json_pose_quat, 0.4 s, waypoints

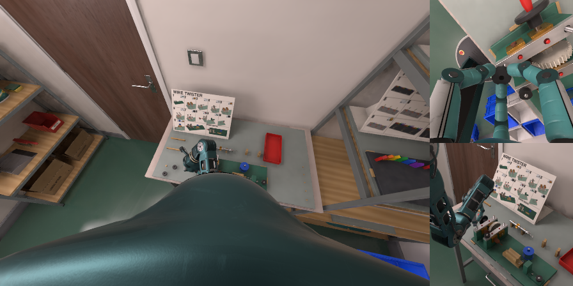R 355 124 153, 0 0 -100, 31 -95 0, 22, tips 0 -18 151, 16 9 151, -18 10 152. Base. Camera 96 3 912, 50 3 -87, 7 -100 0
{"arm": {"position": [0.355, 0.124, 0.153], "rotation": [0.001, 0.988, 0.156, -0.002], "gripper": 0.022, "thumb": [0.000, -0.018, 0.151], "index": [0.016, 0.009, 0.151], "middle": [-0.018, 0.010, 0.152]}, "base": [0.000, 0.000, 0.000]}

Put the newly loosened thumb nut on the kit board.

{"arm": {"position": [0.350, 0.194, 0.153], "rotation": [0.000, 0.988, 0.152, -0.002], "gripper": 0.007, "thumb": [0.000, -0.002, 0.143], "index": [-0.006, -0.003, 0.138], "middle": [0.005, -0.004, 0.138]}}
